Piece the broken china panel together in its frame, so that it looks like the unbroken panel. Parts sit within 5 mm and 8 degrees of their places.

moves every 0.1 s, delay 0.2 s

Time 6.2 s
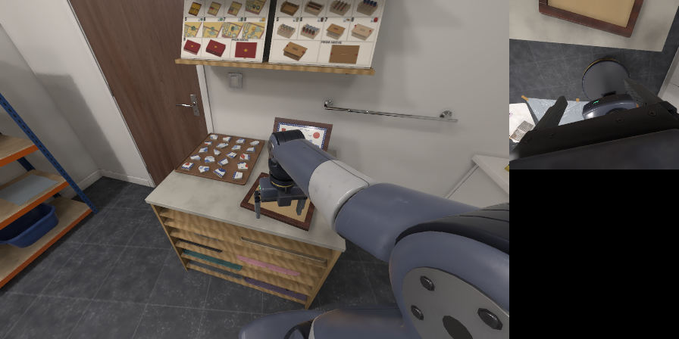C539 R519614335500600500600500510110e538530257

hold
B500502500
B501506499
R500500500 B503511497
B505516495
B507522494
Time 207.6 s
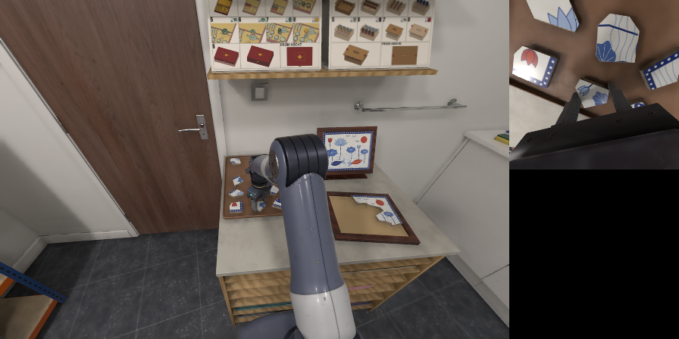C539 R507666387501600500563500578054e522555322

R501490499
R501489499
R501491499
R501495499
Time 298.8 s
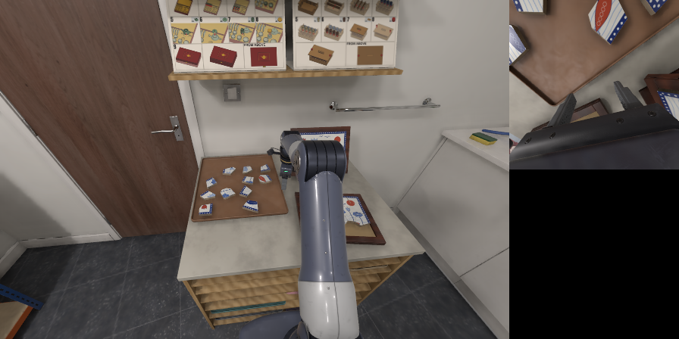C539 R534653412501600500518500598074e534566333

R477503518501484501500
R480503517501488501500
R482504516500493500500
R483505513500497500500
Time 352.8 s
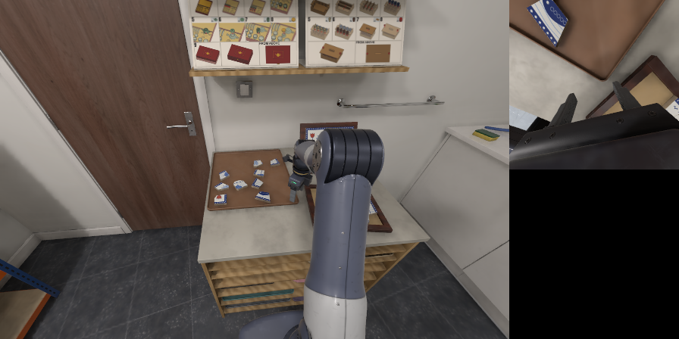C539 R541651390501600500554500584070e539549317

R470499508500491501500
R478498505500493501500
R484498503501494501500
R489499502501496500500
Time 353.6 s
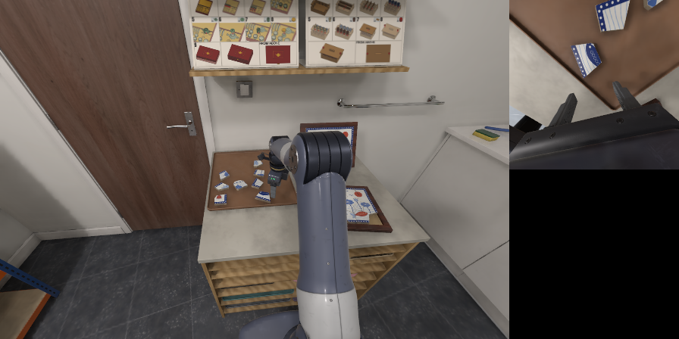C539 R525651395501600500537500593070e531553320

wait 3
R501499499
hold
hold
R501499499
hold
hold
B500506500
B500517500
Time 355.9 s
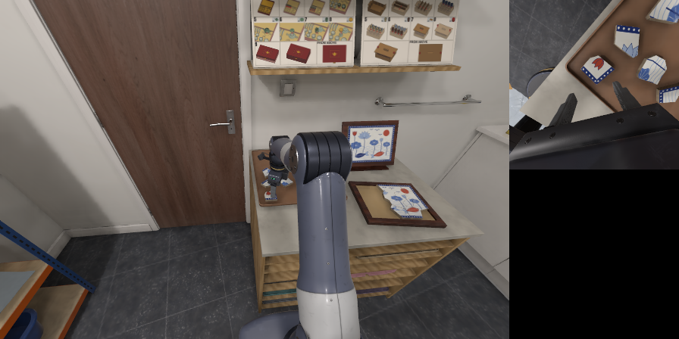C539 R525651395501600500537500593070e532552320

B499526500
B500513500
B501505498
B500503494
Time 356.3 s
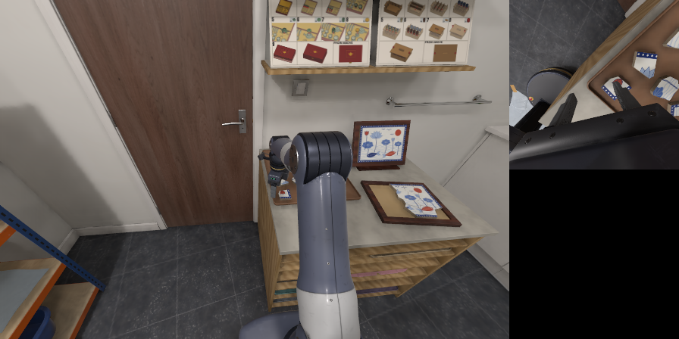C539 R525650395501600500537500593070e532552320

B500507488
B500513480
B501518473
B501521468
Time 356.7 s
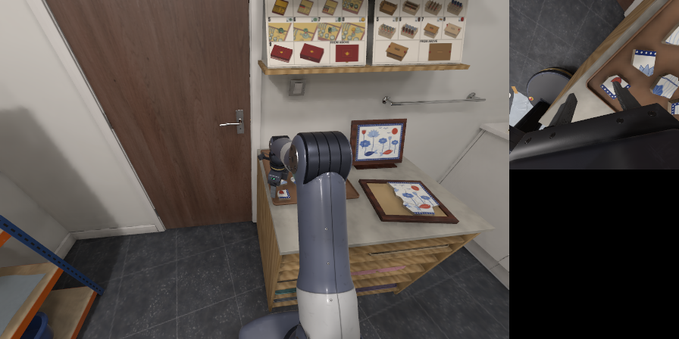C539 R524651395500600500537500593070e531553320

B501524461
B501528455
B501533449
B502536444
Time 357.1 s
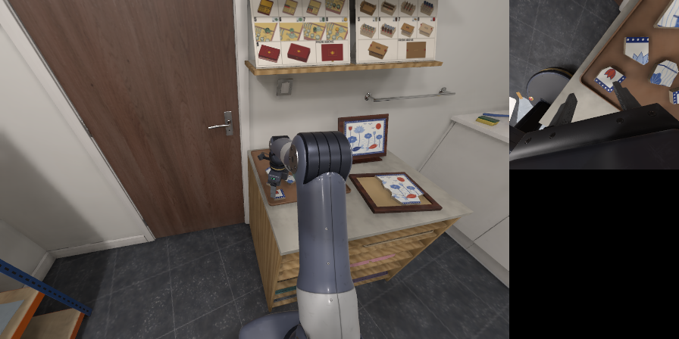C539 R525651395500600500537500593070e531553320

B502539439
B502542434
B503544431
B503547427
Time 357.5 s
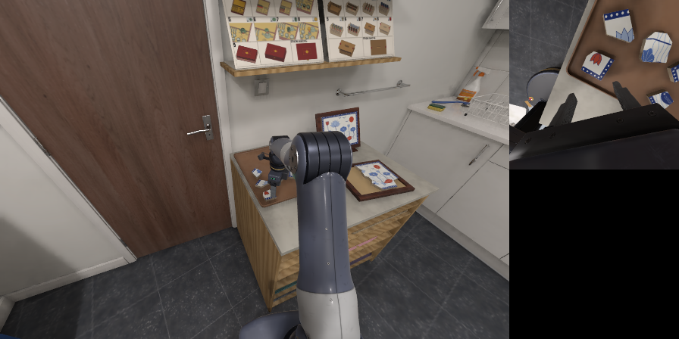C539 R525651395500600500537500593070e531553320

B503548425
B504550421
B504552419
B504552419
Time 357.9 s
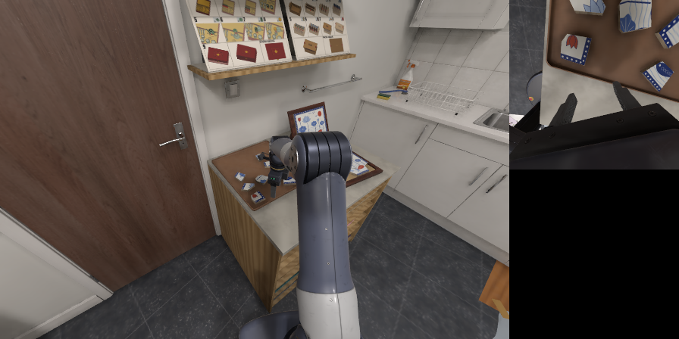C539 R525651395500600500537500593070e531553320

B504553416
B504553416
B504552418
B504553417
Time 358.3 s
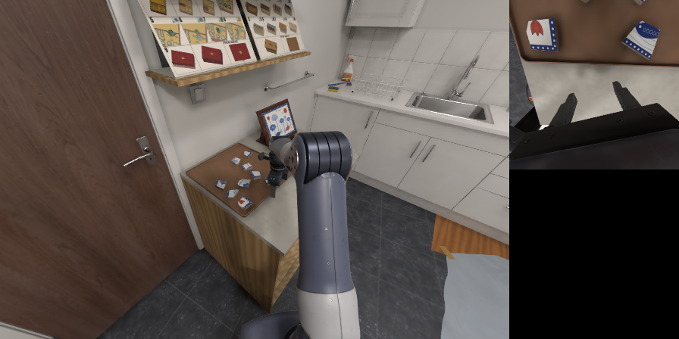C539 R525651395500600500537500593070e531553320

B504551419
B504551420
B503548425
B503547426
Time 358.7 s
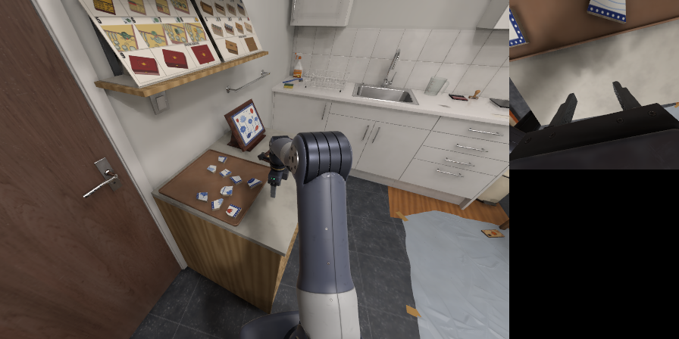C539 R525651395500600500537500593070e531553320

B503545430
B503544432
B502541437
B502537441
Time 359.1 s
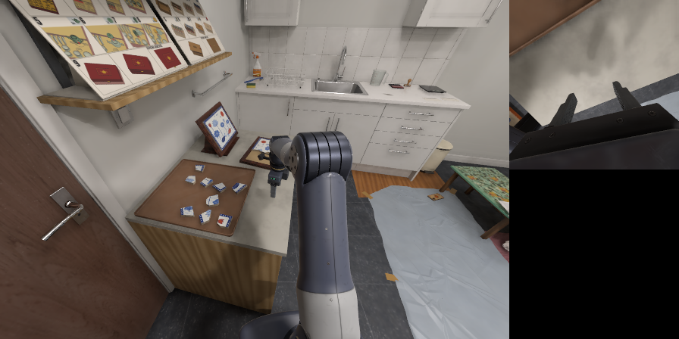C539 R525651395500600500537500593070e532553320

B502533448
B502530452
B501527458
B500523464
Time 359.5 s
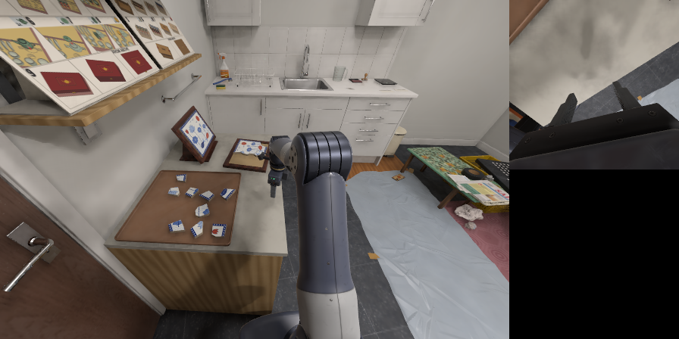C539 R525651395500600500537500593070e532552320

B500519470
B501514477
B501510484
B500506491
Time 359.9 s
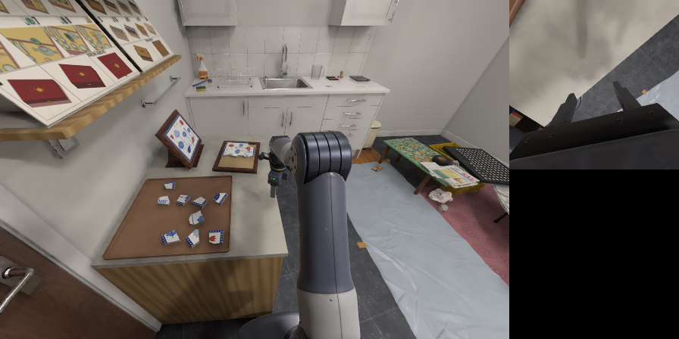C539 R525651395500600500537500593070e532552320

hold
hold
hold
hold
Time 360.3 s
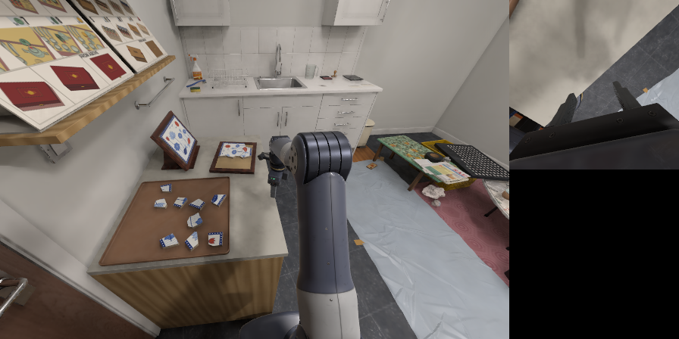C539 R525651395500600500537500593070e531553320

B500501500
B501508500
B502519500
B503530500
B503540500
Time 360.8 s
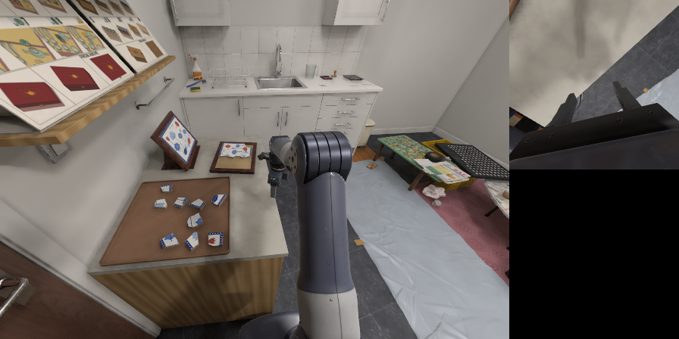C539 R524651395500600500537500593070e529553320

B504549500
B505557500
B505561500
B505563500
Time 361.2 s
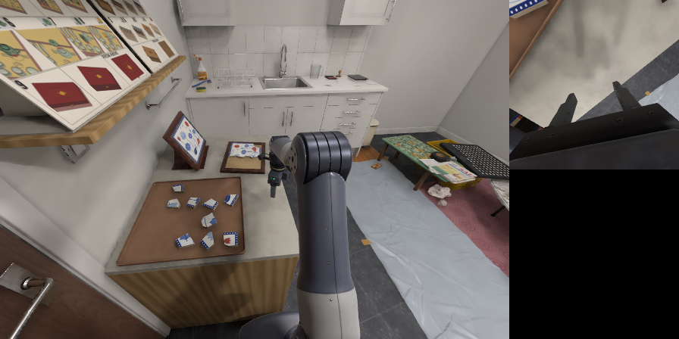C539 R524651395500600500537500593070e528553320

B506565500
B506562500
B505558500
B505553500
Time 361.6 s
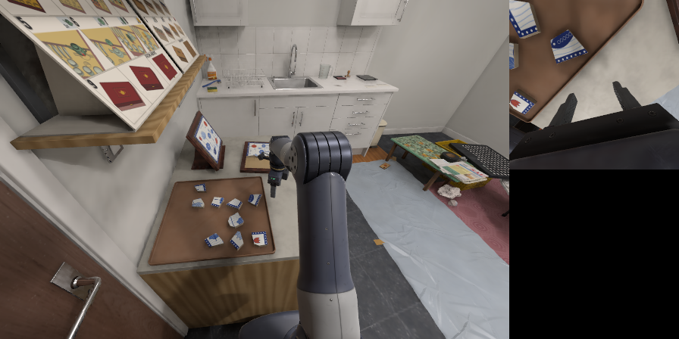C539 R525651395501600500537500593070e529552320

B504544500
B503535499
B502525500
B501513500
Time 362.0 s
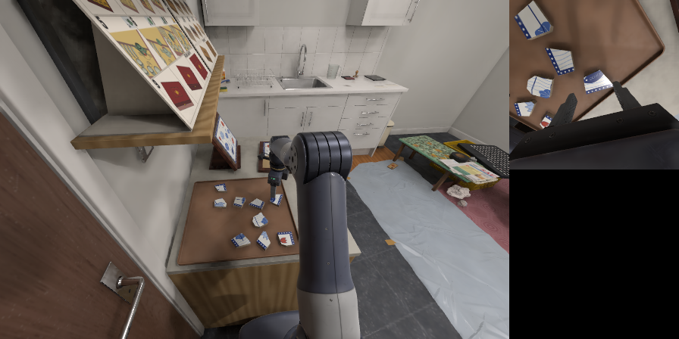C539 R525651395501600500537500593070e530552320

hold
hold
hold
hold
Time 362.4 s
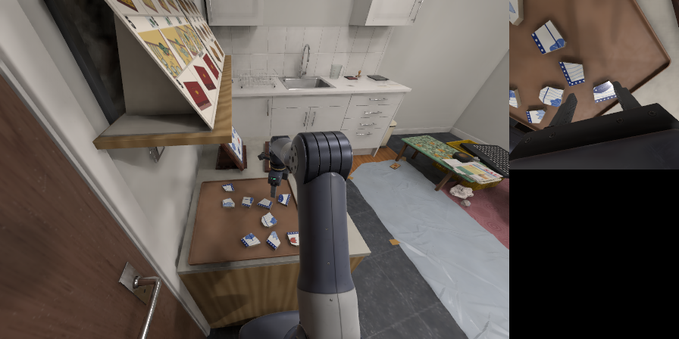C539 R525651395500600500537500593070e532552320

hold
hold
R493500501500499500500
R484500504500497500500
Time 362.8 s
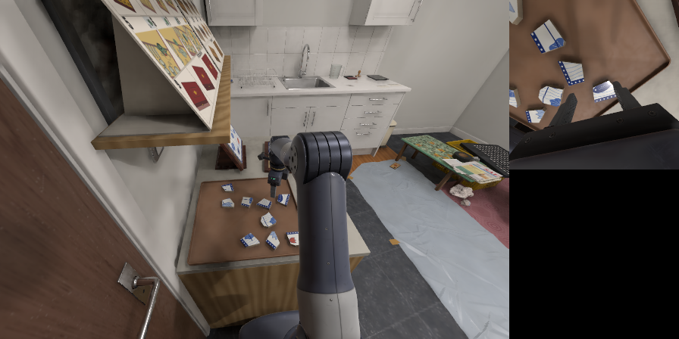C539 R525651395500600500537500593070e531553320

R472501510500493500500
R462500515500491500500
R454501517500490500500
R452501517500490500500
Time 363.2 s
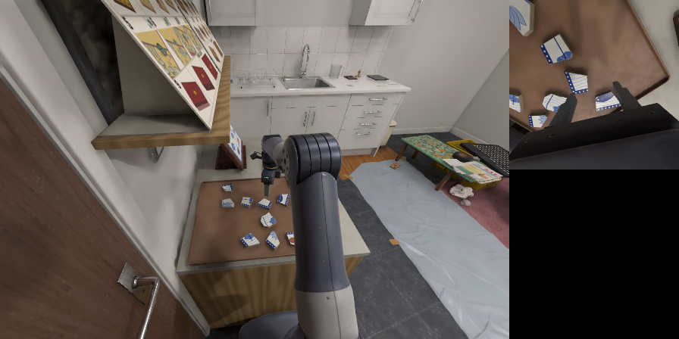C539 R513651399501600500529500596070e526557324

R454502516500490501500
R456503516501490501500
R455506516501490500500
R458510515500491500500
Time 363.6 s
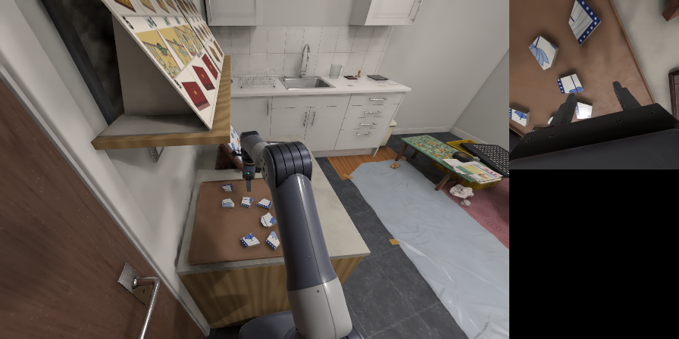C539 R492652407501600500513500599070e515567330

R463513513500493501500
R472514511501496501500
R483513507
R491512503
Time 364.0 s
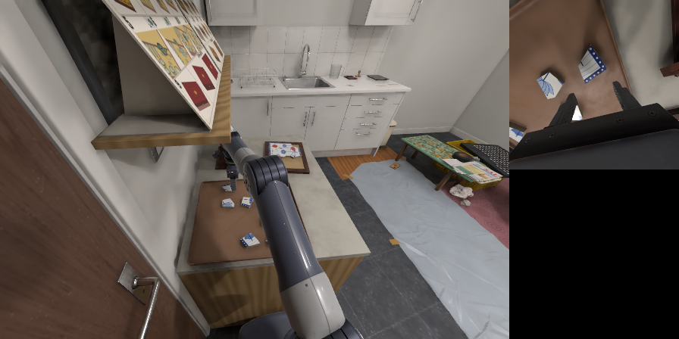C539 R476658413501600500503500600070e507581336

R497507501
R500503500
R501501499
hold
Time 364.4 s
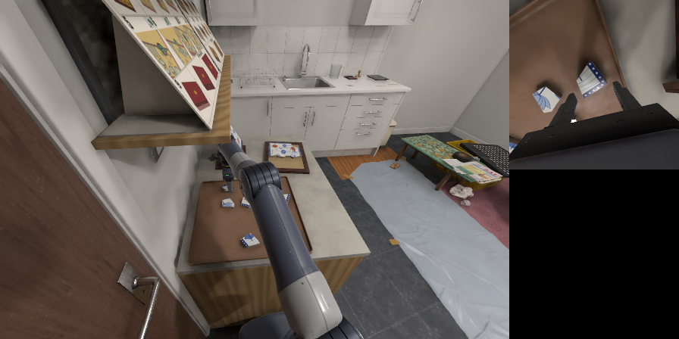C539 R473662414500600500503500600070e505585338

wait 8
R500500499
R499502499
R499504499
R500504499
